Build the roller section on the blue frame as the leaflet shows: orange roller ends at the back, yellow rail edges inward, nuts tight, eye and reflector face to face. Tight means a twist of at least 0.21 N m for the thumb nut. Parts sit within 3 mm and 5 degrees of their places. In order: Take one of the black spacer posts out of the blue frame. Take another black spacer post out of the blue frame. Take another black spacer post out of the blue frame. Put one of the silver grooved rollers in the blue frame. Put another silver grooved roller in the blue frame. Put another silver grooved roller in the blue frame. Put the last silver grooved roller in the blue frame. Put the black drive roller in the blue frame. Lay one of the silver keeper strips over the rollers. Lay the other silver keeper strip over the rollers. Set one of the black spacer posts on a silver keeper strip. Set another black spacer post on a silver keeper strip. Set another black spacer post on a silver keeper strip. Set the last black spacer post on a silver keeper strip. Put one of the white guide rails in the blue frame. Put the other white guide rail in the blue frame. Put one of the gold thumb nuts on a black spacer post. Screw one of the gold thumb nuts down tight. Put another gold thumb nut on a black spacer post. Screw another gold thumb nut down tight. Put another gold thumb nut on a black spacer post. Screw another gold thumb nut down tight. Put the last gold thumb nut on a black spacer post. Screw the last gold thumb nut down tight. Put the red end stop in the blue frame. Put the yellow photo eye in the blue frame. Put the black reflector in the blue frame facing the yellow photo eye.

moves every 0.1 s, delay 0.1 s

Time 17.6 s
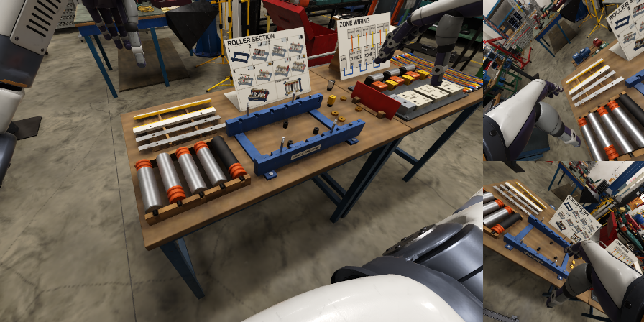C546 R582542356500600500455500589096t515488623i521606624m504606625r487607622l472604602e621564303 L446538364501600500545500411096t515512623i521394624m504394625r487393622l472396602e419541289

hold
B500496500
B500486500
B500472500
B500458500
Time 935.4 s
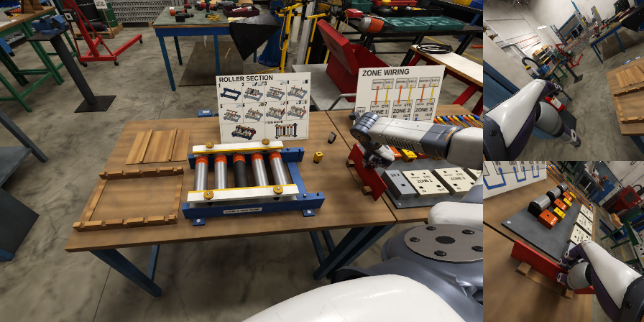C546 R621645383500600500600500508000t515537624i524553625m507552625r490540565l479539559e617562309 L367543273482591538541542419096t515512623i521394624m504394625r487393622l472396602e374554166

Rm498486492r500500497l501501497
Ri498489495m496485492r500500497
Rr500500497l500500498
Rr500500497l500500498
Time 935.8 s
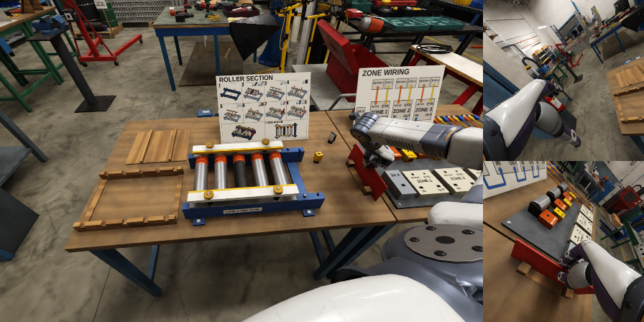C546 R621645383500600500600500508000t515539624i523552625m505552626r490540562l479540556e617562309 L367543273482591538541542419096t515512623i521394624m504394625r487393622l472396602e374554166

hold
Rr500501497l500501498
R500498500
R500495500
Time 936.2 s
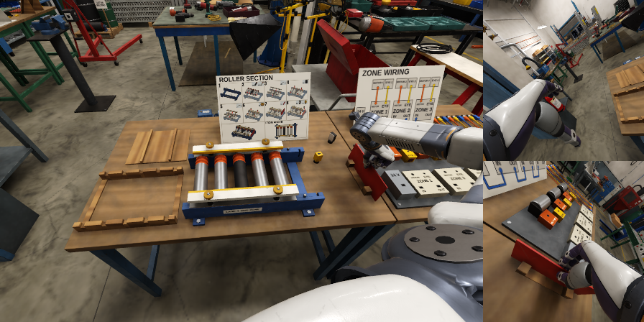C546 R621645383500600500600500508000t515539624i523552625m505552626r490540559l479540553e617562309 L367543273482591538541542419096t515512623i521394624m504394625r487393622l472396602e374554166

R500490500r499501499l500501498
R500485500
R499480500
R498476500m500485491r500502499
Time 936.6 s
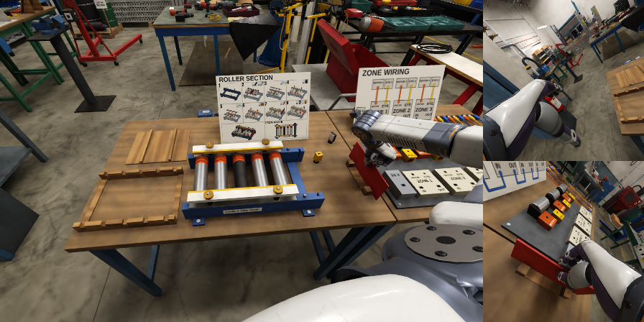C547 R621642383500600500600500508000t515539624i523552625m505552626r490541557l479541552e618560308 L367543273482591538541542419096t515512623i521394624m504394625r487393622l472396602e374554166

R498472499
R496470499
R490469498
R482471497
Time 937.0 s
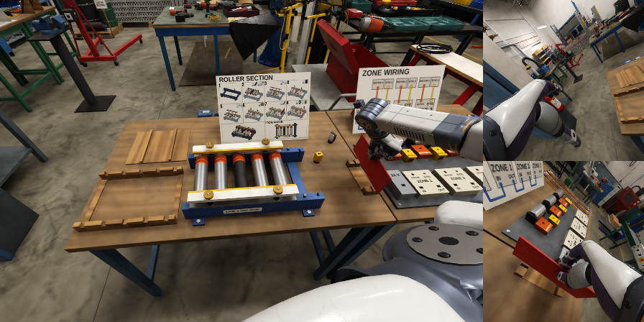C547 R620631383500600500600500508000t516539624i523553625m507551626r490543556l478542551e620557306 L367543273482591538541542419096t515512623i521394624m504394625r487393622l472396602e374554166

R471479497500499501500
R464490497
R460497497
R460500497
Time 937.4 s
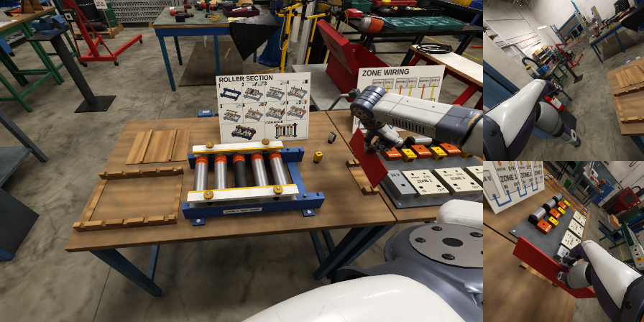C546 R612623382500600500600500508000t516539624i523553625m507551626r490543556l478541551e619556306 L367543273482591538541542419096t515512623i521394624m504394625r487393622l472396602e374554166

R461500497e490508514
R461500496
R461499495
R459500494
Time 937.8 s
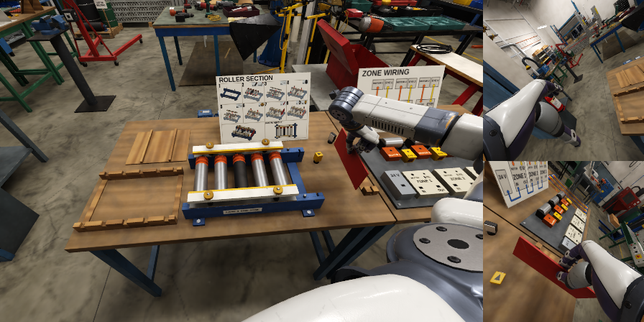C547 R596623381500600500600500508000t516539624i523553625m507551626r490543556l478541551e616560311 L367543273482591538541542419096t515512623i521394624m504394625r487393622l472396602e374554166

R459500495
R460500496e483510518
R463500497
R467500498
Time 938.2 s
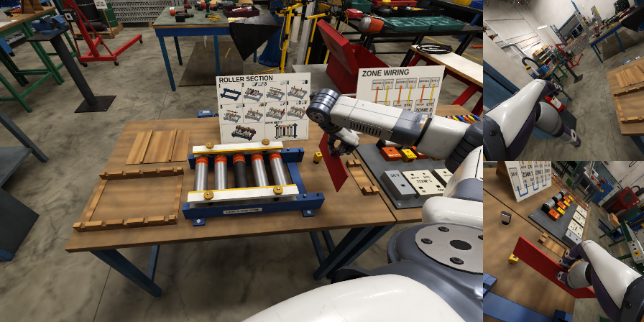C547 R578624379500600500600500508000t516539624i523553625m507551625r490543556l478541551e610565317 L367543273482591538541542419096t515512623i521394624m504394625r487393622l472396602e374555166

R472502498
R477504498
R482505498
R486506498
